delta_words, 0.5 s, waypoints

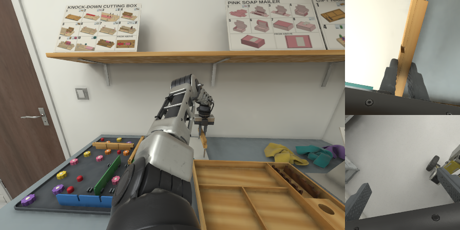R 279 195 -337, -26 88 -39, -84 0 55, 110. L 184 329 645, 1 100 9, 100 0 -8, 17. Base. Head 80 18. Camera 447, 0 31 95, 100 0 0

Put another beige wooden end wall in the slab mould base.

R right 0 L right 1 down 13 near 1 cw 1 close 6 E500500
